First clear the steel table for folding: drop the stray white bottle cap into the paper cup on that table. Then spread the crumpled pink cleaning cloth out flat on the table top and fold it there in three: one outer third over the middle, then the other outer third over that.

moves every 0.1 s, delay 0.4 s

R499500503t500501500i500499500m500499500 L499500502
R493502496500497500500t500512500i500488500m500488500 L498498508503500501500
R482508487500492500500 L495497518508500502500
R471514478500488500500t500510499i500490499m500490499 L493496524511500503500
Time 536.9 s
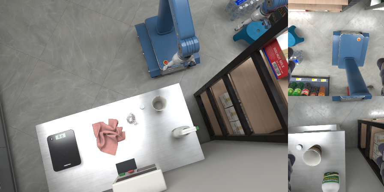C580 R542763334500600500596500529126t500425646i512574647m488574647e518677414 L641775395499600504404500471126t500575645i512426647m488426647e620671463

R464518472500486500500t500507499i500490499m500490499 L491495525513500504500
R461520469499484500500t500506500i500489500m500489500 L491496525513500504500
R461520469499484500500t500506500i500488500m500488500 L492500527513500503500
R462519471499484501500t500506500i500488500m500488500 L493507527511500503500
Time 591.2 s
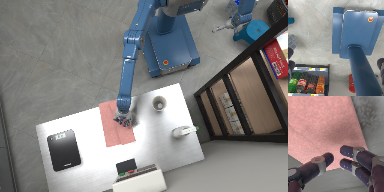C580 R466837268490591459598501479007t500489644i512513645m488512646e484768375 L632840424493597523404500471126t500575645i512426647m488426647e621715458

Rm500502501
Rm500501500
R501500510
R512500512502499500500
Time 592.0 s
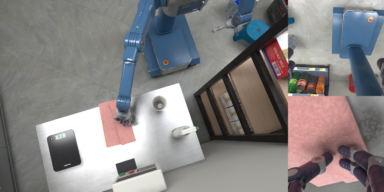C580 R467842269491592461597500478007t500487646i512510646m488512647e485770374 L632840424493597523404500471126t500575645i512426647m488426647e621715458

R530503515507495499500
R527504516506496499500i500504501
R523504516505497500500
R513503514504498500500
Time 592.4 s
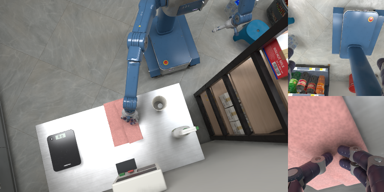C580 R480842271495594467599500484007t500487646i512510646m488512647e491768373 L632840424493597523404500471126t500575645i512426647m488426647e621715458

hold
Ri500504502
hold
R499500512500501500500t500494500i500510502m500506500
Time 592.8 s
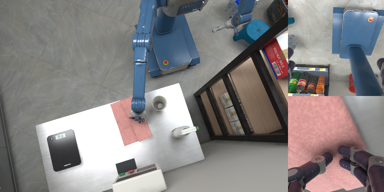C580 R491842273497596474599501490008t500487646i512511646m488512647e496768372 L632840424493597523404500471126t500575645i512426647m488426647e621715458

R498488513500503500500t500481500i500523501m500516500
R495475515500508499500t500479499i500525500
R488477518500521496500t500489500i500514499
R481487519500535492500t500499500i500500499
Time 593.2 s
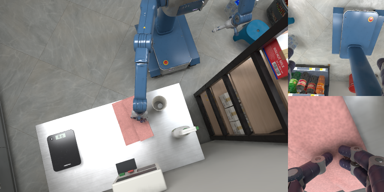C580 R492842274497597475600500491008t500487646i512512646m488512647e496768372 L632840424493597523404500471126t500575645i512426647m488426647e621715458

R477497519500542490500i500495499
R476501518501544490500i500495500
R476501517501545491500
R476500516500544491500
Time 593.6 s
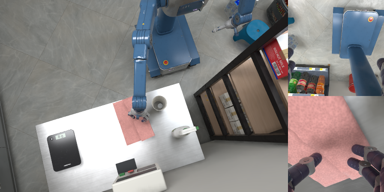C580 R488833276496597474595495469045t500468645i512534647m488527647e492760375 L632840424493597523404500471126t500575645i512426647m488426647e621715458

R476498516500544491500i500499500
R476498517500544491500
R477498517501543491500
R477498517501543491500
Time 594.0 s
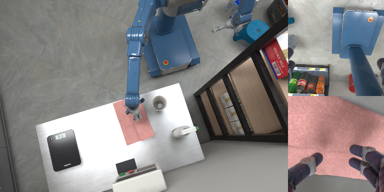C580 R479834281495597478556484418040t500471646i512529647m488528647e486759377 L632840424493597523404500471126t500575645i512426647m488426647e621715458

R477497518502543491500
R477496518502543490500
R477496519502544490500
R478497519502543491500
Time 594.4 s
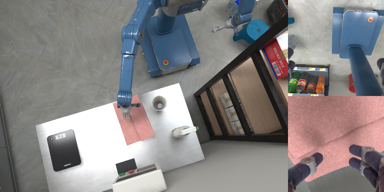C580 R469833285497598482493481402040t500471646i512528647m488528647e481759379 L632840424493597523404500471126t500575645i512426647m488426647e621715458

R478498519503543490500
R480500518502540491500
R487508515501527494500
R494513511501512498500
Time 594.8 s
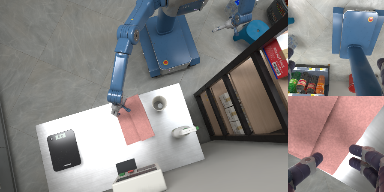C580 R460832290501599486433490426040t500471646i512528647m488528647e475761381 L632840424493597523404500471126t500575645i512426647m488426647e621715458

R498509508
hold
hold
R500499509
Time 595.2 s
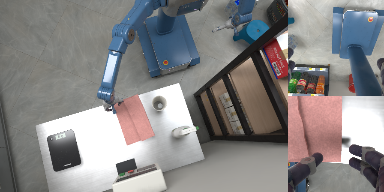C580 R453835293506599487407501464040t500471646i512528647m488528647e471764382 L632840424493597523404500471126t500575645i512426647m488426647e621715458

hold
R501500508
R503507508501501501500
R505515509502501501500
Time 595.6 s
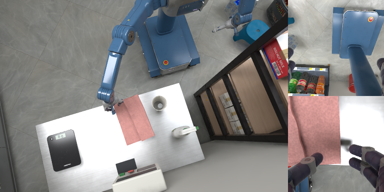C580 R453836293506599487406501465040t500471646i512528647m488528647e471765381 L632840424493597523404500471126t500575645i512426647m488426647e621715458

R506516509502500501500
R505513509502500501500
R503506509
R501500508500501500500
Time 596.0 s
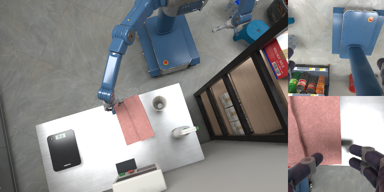C580 R454839293505599488406501465040t500471646i512528647m488528647e471766381 L632840424493597523404500471126t500575645i512426647m488426647e621715458

R500500508
hold
Rt500505500i500495500m500495500
hold
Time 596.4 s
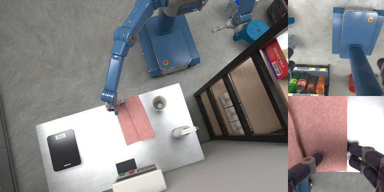C580 R456843294504599490406501465040t500471645i512528647m488528647e472767380 L632840424493597523404500471126t500575645i512426647m488426647e621715458

Rt500505500i500495500m500495500
R499501507t500505500i500495500m500495500
Rt500505500i500495500m500495500
Rt500505500i500495500m500495500
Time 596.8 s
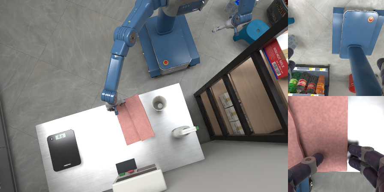C580 R456843294505599490406501465034t500474645i512525647m488526647e472767380 L632840424493597523404500471126t500575645i512426647m488426647e621715458

Rt500505500i500495500m500495500
Rt500505500i500495500m500495500
Rt500505500i500495500m500495500
R499501508t500505500i500495500m500495500
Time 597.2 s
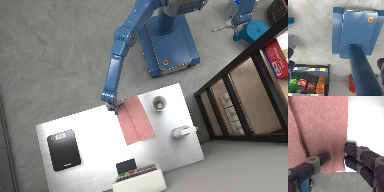C580 R456844294505599490406501465023t500480645i512520647m488521646e472767380 L632840424493597523404500471126t500575645i512426647m488426647e621715458

Rt500505500i500494500m500495500
R499502508t500505500i500494500m500495500
Rt500504500i500494499m500495500
Rt500504500i500493499m500495500
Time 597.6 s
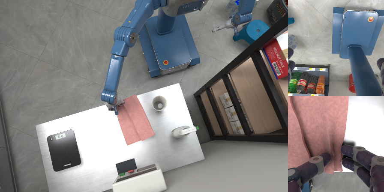C580 R456844294505599490406501465013t500485645i512514647m488516646e472767380 L632840424493597523404500471126t500575645i512426647m488426647e621715458

R499501507t500505500i500494499m500495500
Rt500500499i500494500m500495500
Rt500500499i500494499m500494499
Ri500493499m500493499
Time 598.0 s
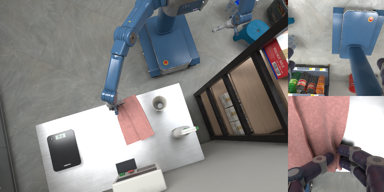C580 R456843294505599490406501465004t500489646i512509647m488511647e472767380 L632840425493597523404500471126t500575645i512426647m488426647e621715458

Rt500501500i500494499m500493499
Rt500501500
Rm500493499
Rt500507497i500494497m500494497
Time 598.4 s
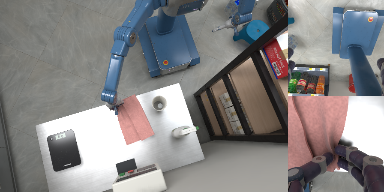C580 R456843294505599490406501465002t500487646i512505647m488508647e472767380 L632840424493597523404500471126t500575645i512426647m488426647e621715458

R499501508t500517492i500486493m500487493
Rt500526486i500480489m500480489
R499501508t500527485i500479488m500479489
hold
hold
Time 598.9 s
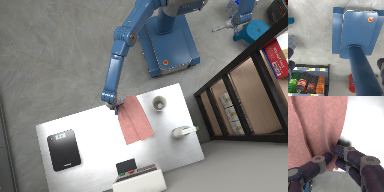C580 R456843294505599490406501465000t500487646i512502647m488505647e472767380 L632840424493597523404500471126t500575645i512426647m488426647e621715458

R501486508500501503500m500480489
R504473509500501505500
R509466511501501506500
R514466515502501505500t500521489i500484491m500484491
R522473517503501502500t500515493i500488494m500488494
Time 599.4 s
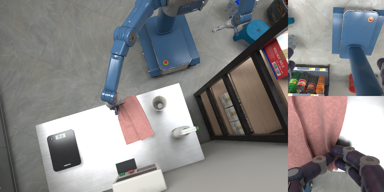C580 R456842294504599490406500465000t500489645i512501647m488504647e472765381 L632840424493597523404500471126t500575645i512426647m488426647e621715458

R528483519503501500500t500512495i500490496m500490496
R530496520504500499500t500514494i500489495m500489495
R530504519504500499500t500513495i500490495m500490495
R525513517504501499500
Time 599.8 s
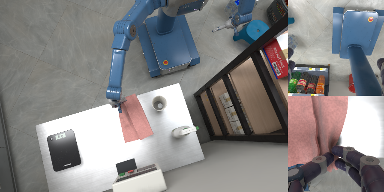C580 R463829297498600492406495465000t500489645i512502647m488505647e474754385 L632840424493597523404500471126t500575645i512426647m488426647e621715458

R519518514503501499500t500514493i500489494m500489494
R514519511502501499500t500513494i500490495m500489495
R509516509502500499500
R504509507
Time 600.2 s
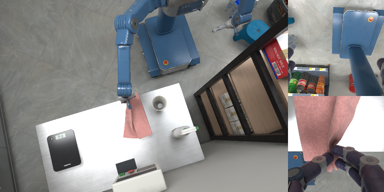C580 R476830304498600497406497465000t500488646i512502647m488505647e476748388 L632840424493597523404500471126t500575645i512426647m488426647e621715458

hold
hold
hold
R503500505
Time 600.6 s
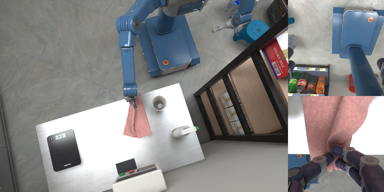C580 R481837306499600500407499464000t500489645i512502647m488505647e478749386 L632840424493597523404500471126t500575645i512426647m488426647e621715458

R509501505
R507501505
hold
hold
hold
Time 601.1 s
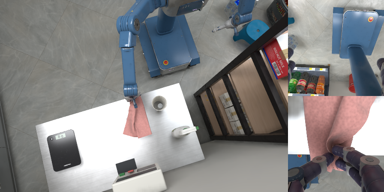C580 R482838306500600500407500464000t500489645i512502647m488505647e479748386 L632840424493597523404500471126t500575645i512426647m488426647e621715458

hold
hold
Rt500512494m500490495
Rt500505497i500499498m500498498
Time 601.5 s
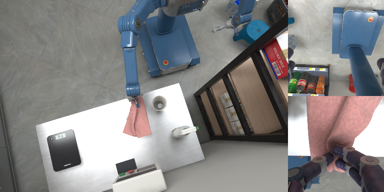C580 R484838307500600500407500464000t500489645i512502647m488505647e479748386 L632840424493597523404500471126t500575645i512426647m488426647e621715458

Rt500493499i500514499m500512499
Rt500485501i500520500m500519500
Rt500484501i500523500m500520500
Ri500515500m500512500
Rt500496500i500507500m500505500
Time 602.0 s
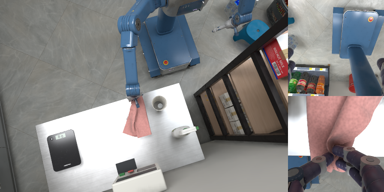C580 R484838307500600500407500464002t500488645i512505646m488508646e479748386 L632840424493597523404500471126t500575645i512426647m488426647e621715458

hold
hold
hold
R505498505
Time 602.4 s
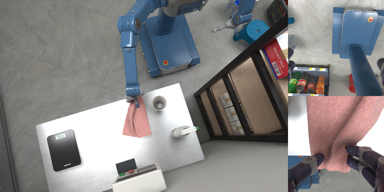C580 R484838307500600500407500464036t500472646i512525646m488526646e479748386 L632840424493597523404500471126t500575645i512426647m488426647e621715458

R511498507
R514498508
R515498508
R514498508
R512499507
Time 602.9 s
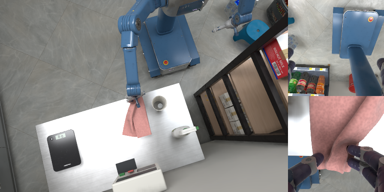C580 R487838307500600500407500464036t500472646i512526646m488526647e481747387 L632840424493597523404500471126t500575645i512426647m488426647e621715458

R506499505
hold
hold
hold
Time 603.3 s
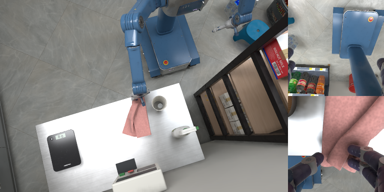C580 R493838309499600500407499464036t500472646i512526646m488526647e484744387 L632840424493597523404500471126t500575645i512426647m488426647e621715458

R499482503499501500500t500499500i500502500m500502500
R498467499497502501500
R489471482491509502500
R479485463484517503500
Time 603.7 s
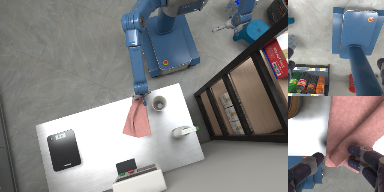C580 R494838309500600500407500464036t500472646i512526646m488526647e484744387 L632840424493597523404500471126t500575645i512426647m488426647e621715458

R473497450479521504500
R472504448478521504500
R472504449478521504500
R473503452478520505500
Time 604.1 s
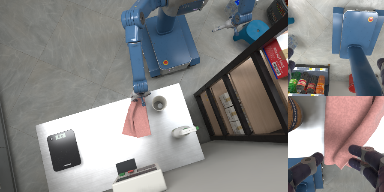C580 R490827300497599486403494478039t500471646i512528647m488528647e484742389 L632840425493597523404500471126t500575645i512426647m488426647e621715458

R477503458479518505500
R480503463481517504500
R481504468483515503500
R485506476486512503500
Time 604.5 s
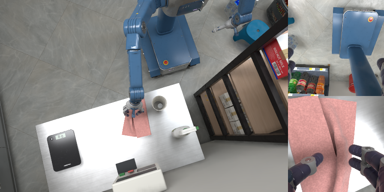C580 R479829275483590460402487511039t500471646i512528647m488528647e487752381 L632840424493597523404500471126t500575645i512426647m488426647e621715458

R492511490492507503500
R496515501496503502500
R498510507
hold
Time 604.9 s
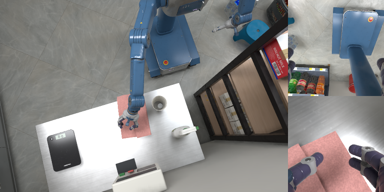C580 R471831259470578445407489535039t500471646i512528647m488528647e493765374 L632840424493597523404500471126t500575645i512426647m488426647e621715458

hold
hold
hold
R495503509500491500500
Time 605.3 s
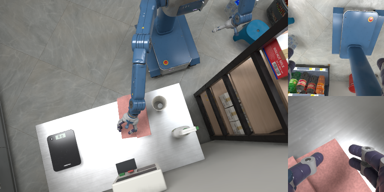C580 R470835256468576444408489537039t500471646i512528647m488528647e494769372 L632840424493597523404500471126t500575645i512426647m488426647e621715458

R491508509500482499500
R488510509501480499500
R489510508501483500500
R494510507500490500500
R498508508
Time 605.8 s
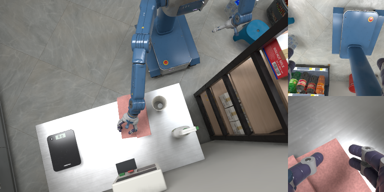C580 R470837256474576441405489528039t500471646i512528647m488528647e490769373 L632840424493597523404500471126t500575645i512426647m488426647e621715458

R499505509
hold
hold
hold
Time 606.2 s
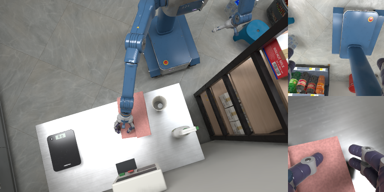C580 R467842256487577438401490508039t500471646i512528647m488528647e486772373 L632840424493597523404500471126t500575645i512426647m488426647e621715458

Rt500499500
hold
hold
R499499509
